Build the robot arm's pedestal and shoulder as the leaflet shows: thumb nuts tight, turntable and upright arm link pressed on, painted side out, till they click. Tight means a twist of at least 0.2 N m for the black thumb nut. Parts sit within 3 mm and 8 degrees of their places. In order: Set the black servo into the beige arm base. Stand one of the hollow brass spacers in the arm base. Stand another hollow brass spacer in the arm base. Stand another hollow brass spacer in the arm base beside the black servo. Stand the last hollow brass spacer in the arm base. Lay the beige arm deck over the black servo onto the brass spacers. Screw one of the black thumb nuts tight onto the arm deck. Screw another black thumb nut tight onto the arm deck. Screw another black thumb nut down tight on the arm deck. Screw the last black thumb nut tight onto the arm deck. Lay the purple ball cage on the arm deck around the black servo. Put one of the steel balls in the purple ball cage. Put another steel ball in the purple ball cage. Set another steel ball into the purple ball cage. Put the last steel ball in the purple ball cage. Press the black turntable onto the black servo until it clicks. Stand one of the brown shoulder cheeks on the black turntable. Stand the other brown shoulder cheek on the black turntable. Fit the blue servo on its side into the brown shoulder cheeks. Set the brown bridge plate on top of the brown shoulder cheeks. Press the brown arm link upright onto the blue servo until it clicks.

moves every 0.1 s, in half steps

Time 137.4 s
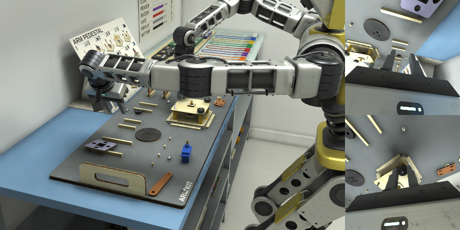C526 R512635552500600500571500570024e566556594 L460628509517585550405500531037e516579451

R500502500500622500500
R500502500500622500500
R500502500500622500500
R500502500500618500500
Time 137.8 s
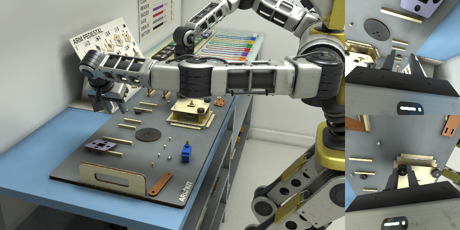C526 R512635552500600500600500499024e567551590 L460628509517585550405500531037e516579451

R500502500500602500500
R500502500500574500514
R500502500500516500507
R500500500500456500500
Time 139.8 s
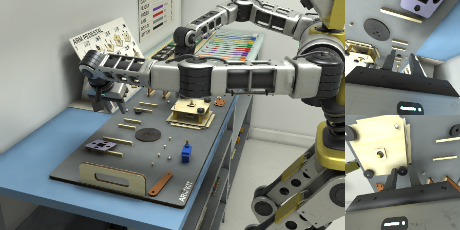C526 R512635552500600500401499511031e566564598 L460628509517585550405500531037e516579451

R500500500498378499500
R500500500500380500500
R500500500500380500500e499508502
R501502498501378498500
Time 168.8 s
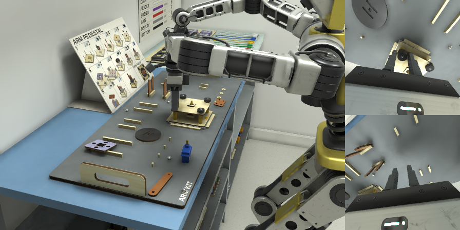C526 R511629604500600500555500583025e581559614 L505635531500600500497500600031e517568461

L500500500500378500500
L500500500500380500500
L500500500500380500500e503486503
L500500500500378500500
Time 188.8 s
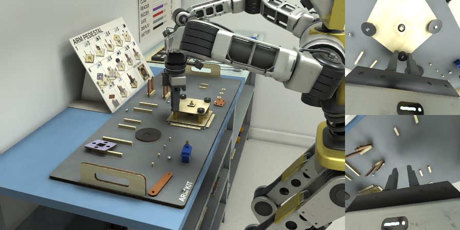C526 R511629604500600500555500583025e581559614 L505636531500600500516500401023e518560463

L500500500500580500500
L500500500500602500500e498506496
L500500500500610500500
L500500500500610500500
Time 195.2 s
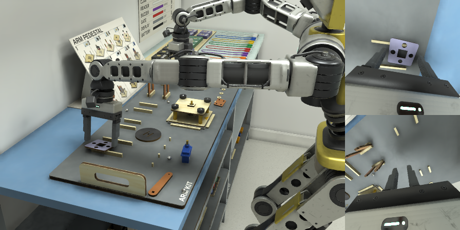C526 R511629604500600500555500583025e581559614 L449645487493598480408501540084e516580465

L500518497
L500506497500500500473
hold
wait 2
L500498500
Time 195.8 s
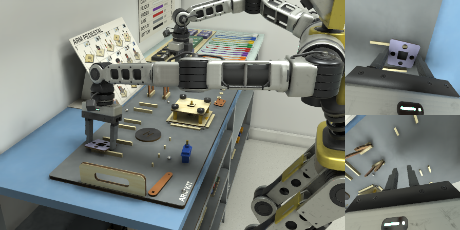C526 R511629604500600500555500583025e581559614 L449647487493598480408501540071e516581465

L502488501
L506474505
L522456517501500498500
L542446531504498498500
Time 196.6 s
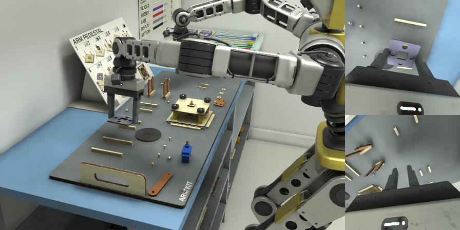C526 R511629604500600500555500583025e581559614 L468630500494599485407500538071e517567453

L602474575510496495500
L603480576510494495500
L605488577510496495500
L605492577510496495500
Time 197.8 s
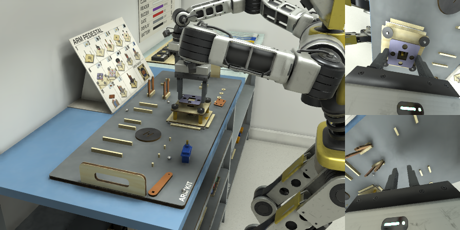C526 R511629604500600500555500583025e581559614 L519631538500600500405499532071e518563467

hold
hold
L500500500
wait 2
L500510500
L500520500
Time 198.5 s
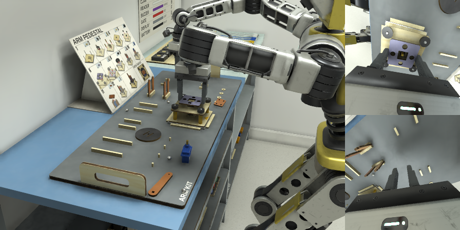C526 R511629604500600500555500583025e581559614 L519633538500600500405500532071e518564467

L500522500
L500514500
L500506500
L500502500
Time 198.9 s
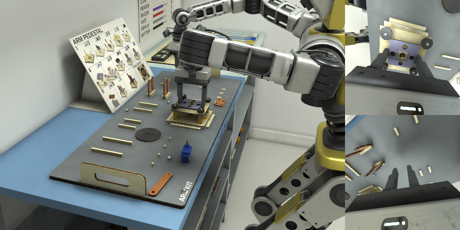C526 R511629604500600500555500583025e581559614 L519636538500600500405500532071e518565467

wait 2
L500502500
L500504500
hold
R498500499 L500502500500500500514
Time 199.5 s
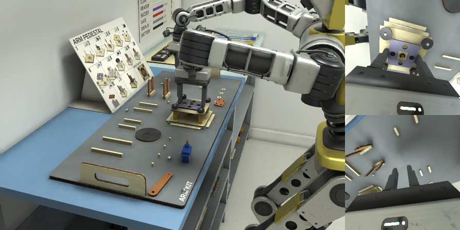C526 R511629604500600500555500583025e581559614 L519636538500600500405500532071e518566467

R495500488 L500502500500500500507
R491502474500498500500
R484506449500490500500
R475512425500482500500 L500500500
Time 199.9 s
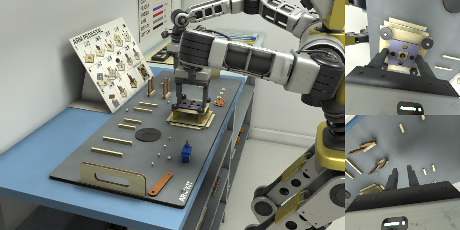C526 R509630598500600500553500585025e578560611 L519636538500600500405500532078e518566467

R468522406500478500500 L500488500
R466530399500476500500 L498474499
R469538407500476500500 L495470490
R475542425499480502500 L493474475500500500493
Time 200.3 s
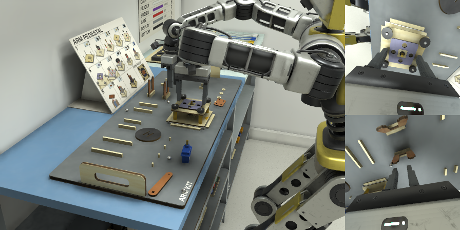C526 R502636578500600500538500593025e568563601 L519632537500600500405500532078e518564466

R484538452499486502500 L485482447
R493528475 L477490417500500500482
R498514490 L469500392
R500506497 L464508379500500500487e513502384
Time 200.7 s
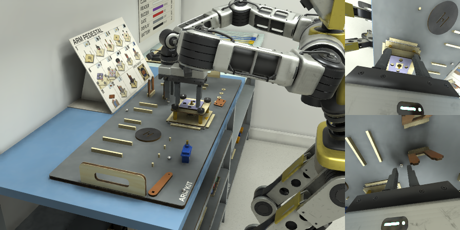C526 R500642571500600500532500595025e565567596 L514630521499600501405499532058e518563449

L464514376e522506386
L464516376498500499488
L464522376
L466528378498500499492
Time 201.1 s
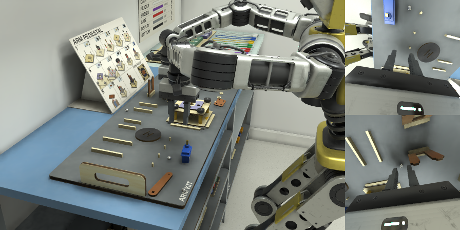C526 R500642571500600500532500595025e565567596 L506633494500600501405500532033e524566425

L469532389
L472534404
L480532435
L489524464499500502500
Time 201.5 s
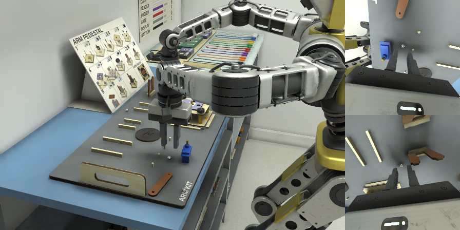C526 R500642571500600500532500595025e565567596 L501640474500600501405500532025e532571410

L495514485
hold
hold
hold
hold
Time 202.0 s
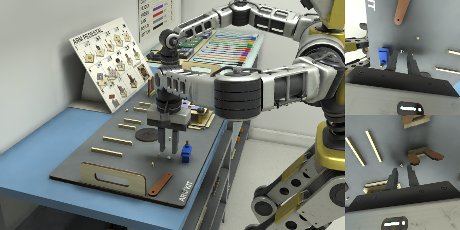C526 R500642571500600500532500595025e565567596 L500642472500600500405500532025e533572409

R496512499
R493524499
R494530498 L500500500
R498528499
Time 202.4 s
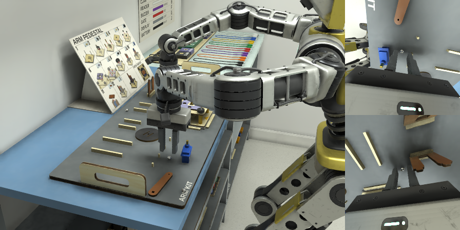C526 R499646571500600500532500595025e564570595 L500642472500600500405500532025e533572409

R500518500
R499508502500500500475
hold
hold
hold
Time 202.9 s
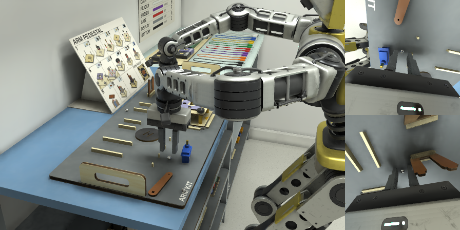C526 R499648571500600500532500595025e563572595 L500642472500600500405500532025e533572409

hold
R500498500
hold
hold
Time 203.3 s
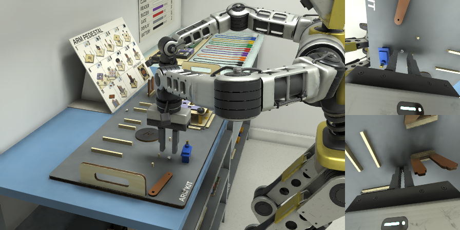C526 R499648571500600500532500595010e563571595 L500642472500600500405500532025e533572409

R500498500
R501486498
R504470493
R514446472
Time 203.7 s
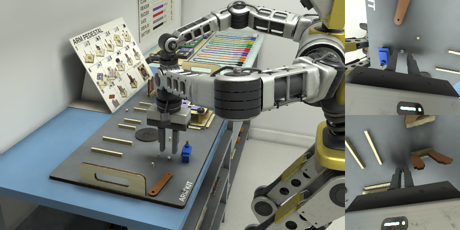C526 R499644569500600500532500595010e564570595 L500642472500600500405500532025e533572409

R525428447
R537424421
R547436403e502444476
R548460399e499454467 Le499492502
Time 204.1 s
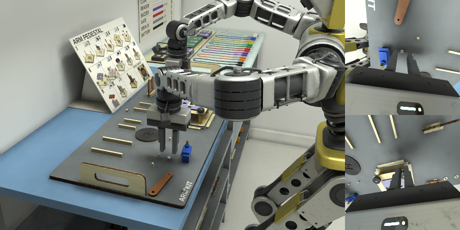C526 R508629552500600500532500595010e565558593 L500642472500600500405500532025e533572409

R544486406
R531508434
R516520466
R505516488
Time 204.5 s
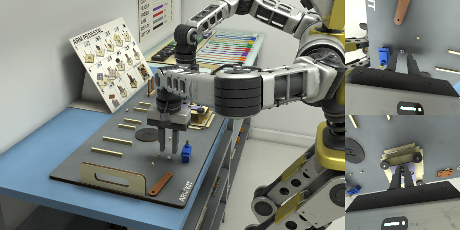C526 R513631540500600500532500595010e564555587 L500642472500600500405500532025e533571410

hold
hold
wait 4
R500508500
R500514500 L500502500
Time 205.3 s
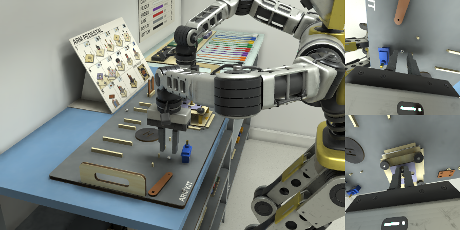C526 R513632540500600500532500595010e563556587 L500642472500600500405500532025e533571410

R501516498 L502512501
R501514498 L503524500
L503530500
R500504500500500500515 L500528500
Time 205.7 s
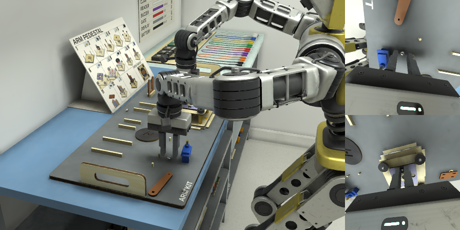C526 R513634540500600500532500595010e563557587 L501645472500600500405500532025e532573410

R500500500500500500509 L500518500
hold
hold
L500500500500500500475
hold
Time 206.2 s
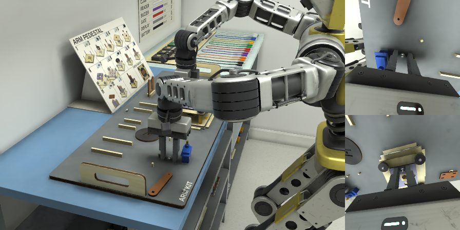C526 R513635540500600500532500595019e563557587 L501648472500600500405500532025e532573410

hold
hold
hold
hold
R500498500
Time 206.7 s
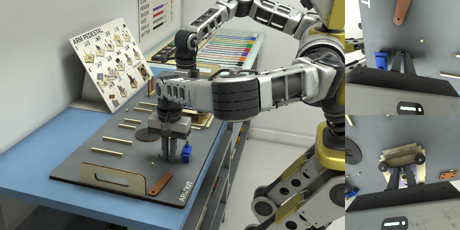C526 R513635540500600500532500595019e563557587 L501648472500600500405500532010e532573410

R500488500
R500478503500500500504 L500498500
R498472514 L502488501
R495472530500500500505 L502474507
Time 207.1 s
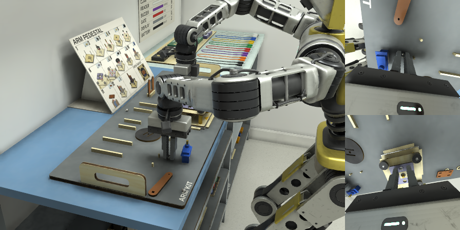C526 R513631541500600500532500595023e564555588 L501647472500600500405500532010e532573410

R492474559 L506458529
R488476587500500500511 L515448556
R484480610 L525446585
R482484619500500500512 L530452606e458466580
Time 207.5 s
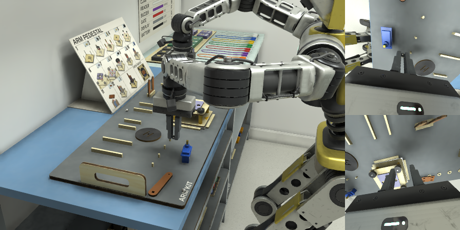C526 R510625561500600500532500595050e569554597 L505636486500600500405500532010e528569417

R482490622 L533462618e456466597
R483496623500500500511 L533470621e461472604
R483500623 L534478622
R483504620502500501507 L534484622
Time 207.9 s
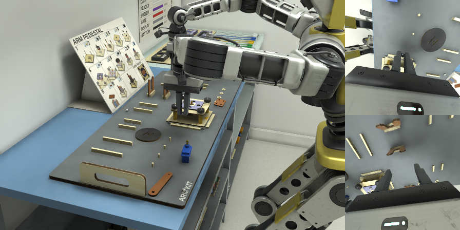C526 R507624584500600499532501595062e575557607 L511630509500600500405500532009e520563439

R484510610 L532494613
R487512595 L528502599
R491512566 L521510571
R494512537 L512512542
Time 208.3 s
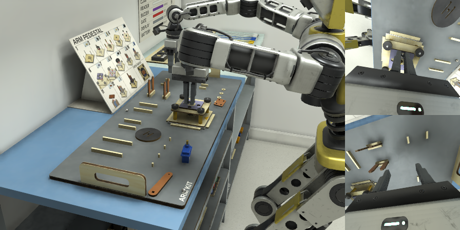C526 R504627605500600499532501595069e576562610 L517631531500600500405500532009e517563459

R497508516 L504506517
hold
L500500500
hold
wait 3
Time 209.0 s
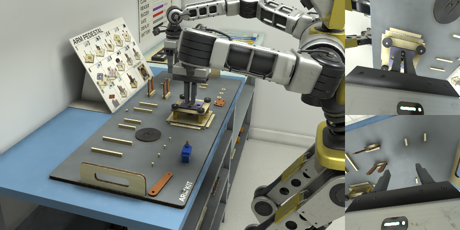C526 R504627606499600500532500595069e576563610 L517631532500600500405500532009e517564461

R492496488 L498508499
R483492474499496502495 L497514500
R467490453495488509500 L497516500
R453490438493478518486 L499514502
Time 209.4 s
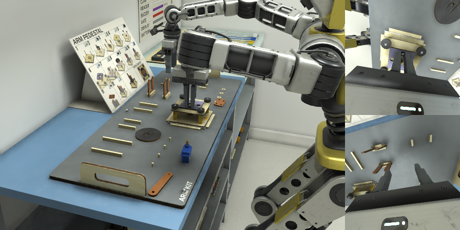C526 R500626601497600498528503596064e574563608 L517634532500600500405500532009e517565461

R445494423492470525500
R440498416491464532492e486502485 L500502500500500500514
R439504415491462535500 L500500500500500500509
R439510418493462536492
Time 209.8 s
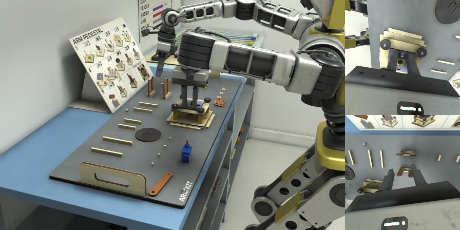C526 R488625584477597489502512599047e570564604 L517635532500600500405500532018e517566461

R439516418494464537500
R439522418499464538492 L500498500
R440528419500464540500 L500488500e503486500
R442534423502466541495 L500478497
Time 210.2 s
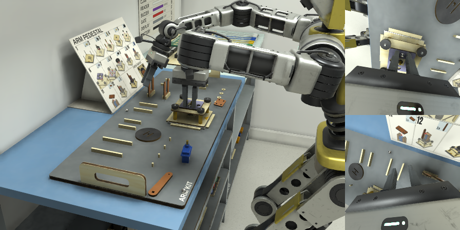C526 R475630566457587478472510596031e567571600 L517634532500600500405500532018e517565461

R447542436503472537500 L499476486
R455546448504478530500 L498480466500500500504
R468542464501488520500 L494486437
R480530480 L492492408
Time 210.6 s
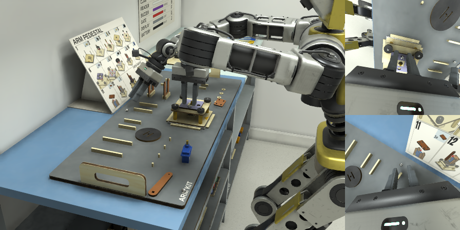C526 R466639555443577472456500590026e563580595 L516629525499600500405499532022e518562453

R491516492500498503500 L490498386
L489502375
L489506372
L489510372e550512382
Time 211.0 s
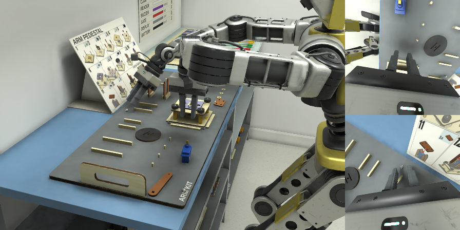C526 R464641554442576471455500589026e562582593 L514630499499600501405499532022e523564428

L489512372
L491512373498500499504
L491516373
L489518372
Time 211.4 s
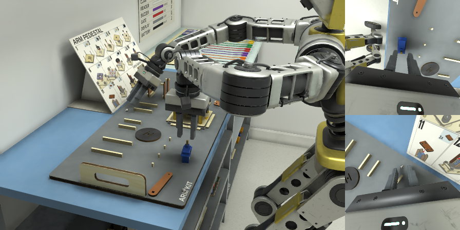C526 R464641554442577471455500589026e562582593 L512632472500600501405500532026e538570404

L489522372
L491524376
L489528387
L490528401
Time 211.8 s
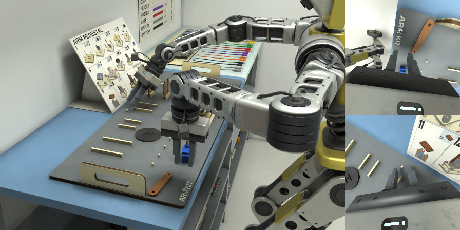C526 R464641554442577471455500589026e562582593 L510637446500600501405500532026e556578390

L494526431497500500503
L497520461
L497512485500500500495
L498504496500500500500
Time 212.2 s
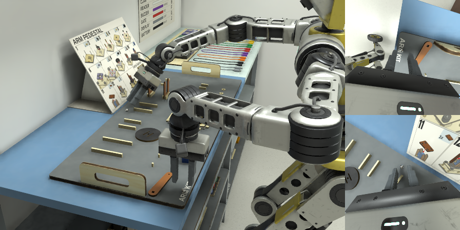C526 R464641554442577471455500589026e562582593 L509642436500600500405500532029e562580387

hold
hold
hold
hold
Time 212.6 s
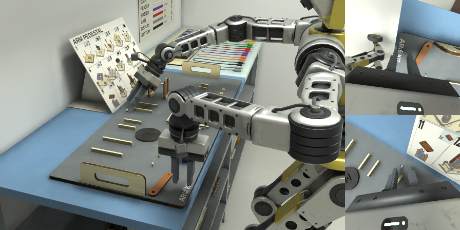C526 R464641554442577471455500589026e562582593 L509642436500600500405500532025e562580387

R492510493
R483522486
R479530485
R478526489
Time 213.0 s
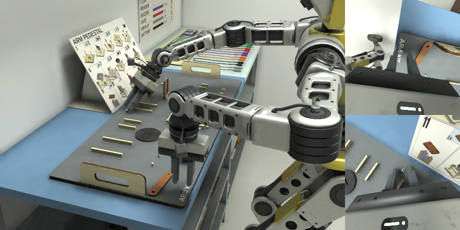C526 R461646551443577471455500589026e560586588 L509642436500600500405500532025e562580387

R487518494
R494506498500500500474
R499498502
hold
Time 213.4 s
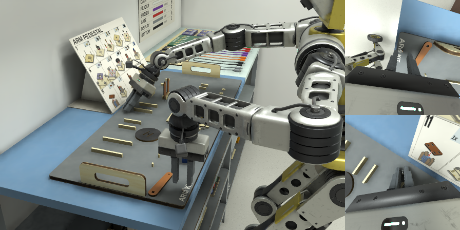C526 R460647551443577471455500589010e559588585 L509642436500600500405500532025e562580387

R500500500
R500498500
R503488500
R507474498503500500500
R524460497508494497500
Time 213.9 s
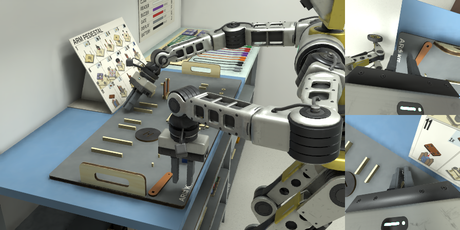C526 R461644551443577472455499589010e560586586 L509642436500600500405500532025e562580387

R548454494516486490500
R570454492524478484500
R586460490531470479500
R596468487534464476500
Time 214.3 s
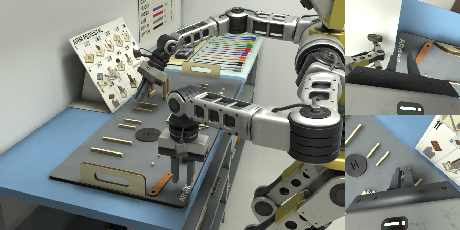C526 R474635549454586477442490581010e562573593 L509642436500600500405500532025e562580387

R600476489532464475500e512444510
R601482487529464472500e513446503
R602484485528462471500
R605488485526460470500
